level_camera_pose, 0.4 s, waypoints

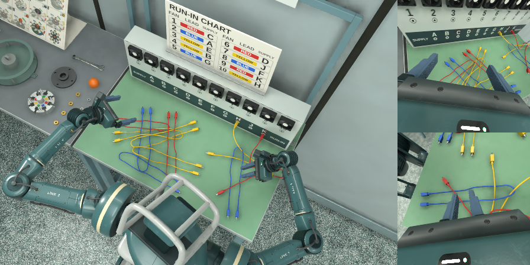R 250 1502 536, -66 76 1, 1 0 100, 24. L -231 1383 748, 69 53 49, 58 0 -82, 110. Base. Camera 1593, 4 90 43, 100 -4 0
R562876384434576501501500600024 L442846437569553549558500418110 B500500500

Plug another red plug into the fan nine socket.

R558880376434571476466500594024
